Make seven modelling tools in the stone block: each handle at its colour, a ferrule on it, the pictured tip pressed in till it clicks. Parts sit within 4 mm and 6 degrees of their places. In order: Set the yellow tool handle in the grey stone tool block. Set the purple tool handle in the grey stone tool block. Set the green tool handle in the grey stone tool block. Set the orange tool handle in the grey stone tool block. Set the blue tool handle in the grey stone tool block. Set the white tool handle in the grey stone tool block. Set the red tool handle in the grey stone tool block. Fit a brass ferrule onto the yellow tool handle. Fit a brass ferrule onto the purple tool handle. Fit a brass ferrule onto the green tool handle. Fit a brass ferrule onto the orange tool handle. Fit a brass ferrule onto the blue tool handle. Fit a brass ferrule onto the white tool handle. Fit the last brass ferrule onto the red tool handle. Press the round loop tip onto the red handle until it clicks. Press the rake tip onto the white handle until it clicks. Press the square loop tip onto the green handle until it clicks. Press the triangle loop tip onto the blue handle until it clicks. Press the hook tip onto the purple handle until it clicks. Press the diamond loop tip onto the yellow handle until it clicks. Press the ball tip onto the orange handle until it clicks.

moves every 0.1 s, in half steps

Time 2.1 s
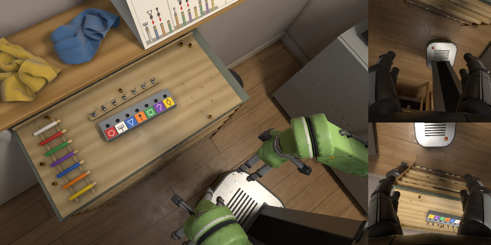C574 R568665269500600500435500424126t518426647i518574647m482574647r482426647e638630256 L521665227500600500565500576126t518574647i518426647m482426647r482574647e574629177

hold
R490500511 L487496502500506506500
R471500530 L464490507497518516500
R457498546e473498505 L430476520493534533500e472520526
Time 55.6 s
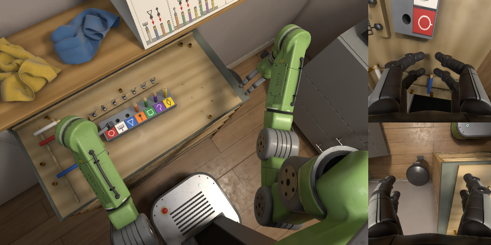C574 R589703348500600500417500444126t518426647i518574647m482574647r482426647e579662275 L436705278485599500563510423018t519517646i518483646m482484646r482516646e481667213

L449508459461504539500
L449502459461504539500
L449496457461504539500
L450494455462504538500
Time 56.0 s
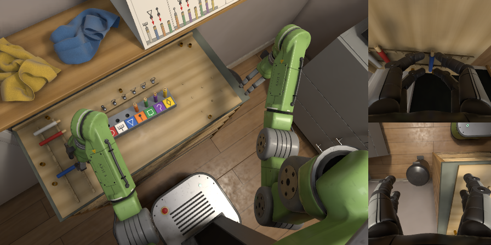C574 R589703348500600500417500444126t518426647i518574647m482574647r482426647e579662275 L424705269458587474558504419018t519517646i518483646m482484646r482516646e482670217

L453496458465504534500
L465504467474504527500
L476510477483502519500
L489510488
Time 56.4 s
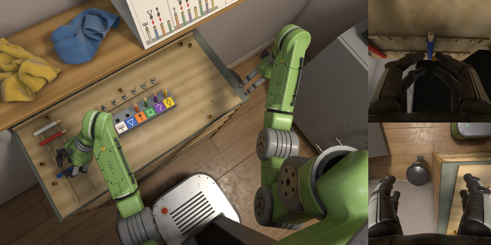C574 R589703348500600500417500444126t518426647i518574647m482574647r482426647e579662275 L417706262444574462557500418018t519517646i518483646m482484646r482516646e482675217

L498504495497502503500
hold
hold
L501510498
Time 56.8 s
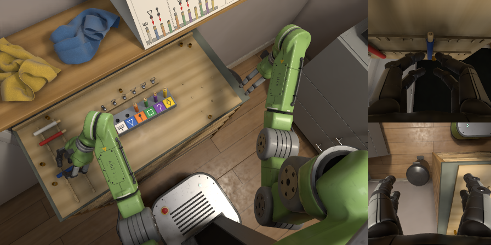C574 R589703348500600500417500444126t518426647i518574647m482574647r482426647e579662275 L417706262444573462556500417018t519517646i518483646m482484646r482516646e483675217

L501520498
L501526498
L501522498500502500500
L501514498
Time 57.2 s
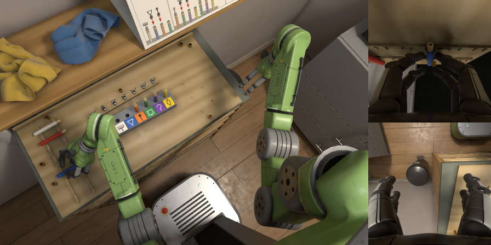C574 R589703348500600500417500444126t518426647i518574647m482574647r482426647e580662275 L417711262443573462556499417018t519517646i518483646m482484646r482516646e483677216

hold
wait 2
Lt500496500i500504500m500504500r500496500
hold
Lt500496500i500504500r500496500
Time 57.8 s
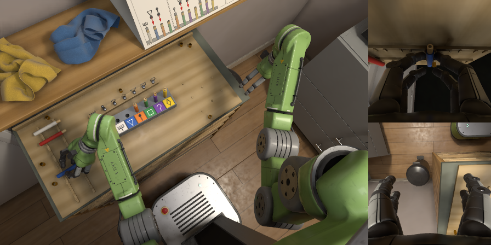C574 R589703348500600500417500444126t518426647i518574647m482574647r482426647e579662275 L417711262443573462555500417013t519514646i518485646m482486646r482514646e483677216

Lt500496500i500504500m500504500r500496500
Lt500501500i500499500r500496500
Li500499500m500504500r500496500
Lm500504501r500496501
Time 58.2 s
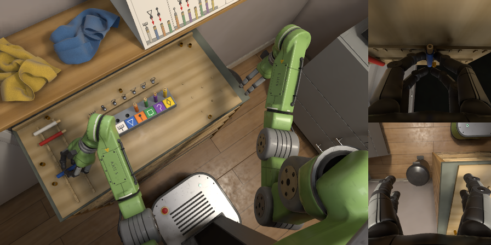C574 R589703348500600500417500444126t518426647i518574647m482574647r482426647e580662275 L417711262443573462555500417013t519515647i518485647m482490646r482509646e483677216

Lm500504500r500496500
Lm500505500r500496500
Lt500497499i500505498m500504498r500496498
Lt500493498i500510497m500508496r500491496
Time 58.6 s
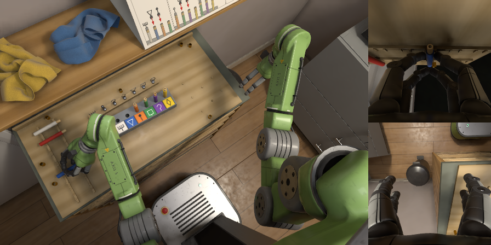C574 R589703348500600500417500444126t518426647i518574647m482574647r482426647e579662275 L417711262443573462555500417012t519514646i518486646m482493647r482507647e483677216

Lt500495500i500504500m500503499r500497499
Lt500498499i500503499m500505498r500495498
Lt500495497i500508496m500510496r500490495
Lt500492496i500513494m500514493r500485493
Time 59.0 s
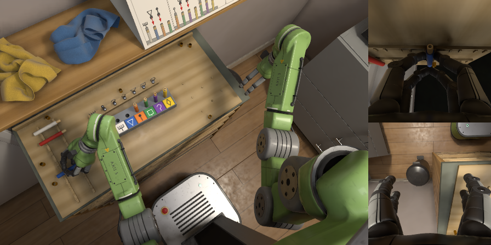C574 R589703348500600500417500444126t518426647i518574647m482574647r482426647e579662275 L417711262443573462555500417010t519513646i518487646m482494646r482506647e483677216

Li500512495
hold
hold
L501484498
L503468499503500499500
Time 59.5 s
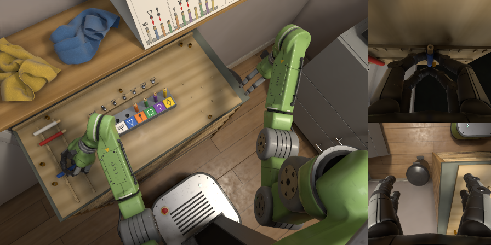C574 R589703348500600500417500444126t518426647i518574647m482574647r482426647e579662275 L417710262443573462555500417009t519513646i518488646m482494646r482505646e483677216

L510460508511500493500
L521460520522498486500
L533466533532498475500
L541476541541498467500
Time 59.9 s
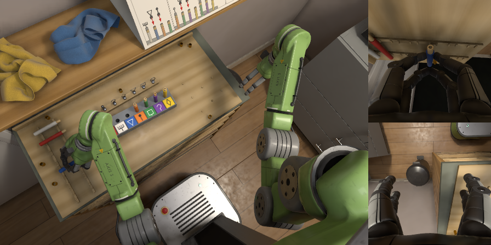C574 R589703348500600500417500444126t518426647i518574647m482574647r482426647e580662275 L422703267451583473556506417009t519513646i518488646m482494646r482505646e483672216

L544482545544498464500
L543484542545498462500e492482487
L543482542543498460500e489486490
L541480541541498459500
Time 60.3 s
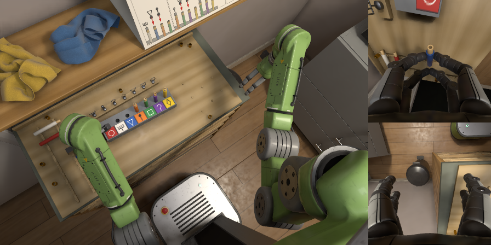C574 R589703348500600500417500444126t518426647i518574647m482574647r482426647e580662275 L432699277476597501560516422009t519513646i518488646m482494646r482505646e481668214

L541474541540498457500
L545468541539498454500e486490491
L550464540537498454500e486494493
L553466542535498453500e487500494
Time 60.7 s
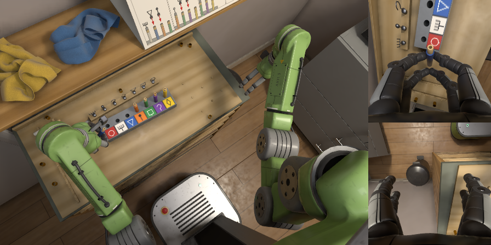C574 R589703348500600500417500444126t518426647i518574647m482574647r482426647e580662275 L442693287506596528567517427009t519513646i518488646m482494646r482505646e479665212

L556480547533500452500e489508496
L558496552531500452500
L554508559528502450500
L547516561522504455500
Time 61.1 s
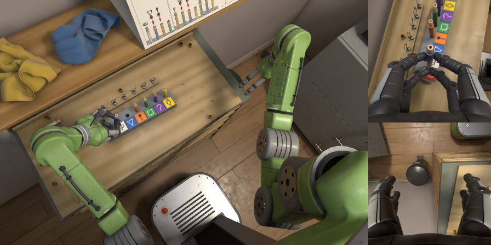C574 R589703348500600500417500444126t518426647i518574647m482574647r482426647e580662275 L455691299537580547571508430009t519513646i518488646m482494646r482505646e477667212

L531516551514504467500
L517514537507504479500
L506506519504502489500
L501502504
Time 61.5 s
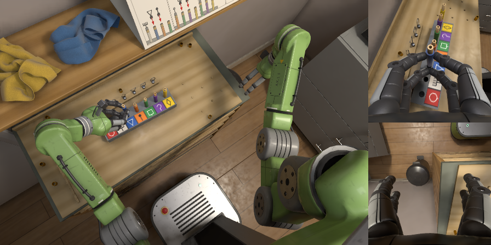C574 R588703348500600500417500444126t518426647i518574647m482574647r482426647e579662275 L460693308551570550570500428009t519513646i518488646m482494646r482505646e474668217

hold
hold
L498502495
L496504494
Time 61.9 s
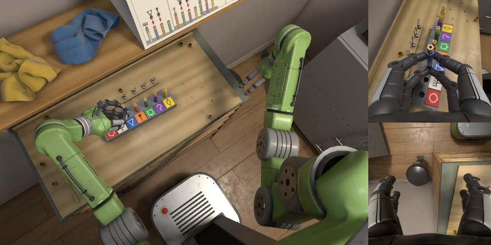C574 R589703348500600500417500444126t518426647i518574647m482574647r482426647e580662275 L460694307552569551570500429009t519513646i518488646m482494646r482505646e474668217

L497508497
L499510497
L501510498
L499512497
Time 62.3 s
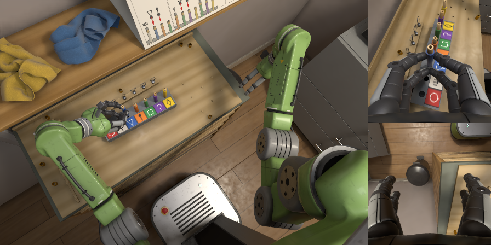C574 R589703348500600500417500444126t518426647i518574647m482574647r482426647e580662275 L459696307552569551570500428009t519513646i518488646m482494646r482505646e474669216

L501516498
L501520498
L501524498
L499522497
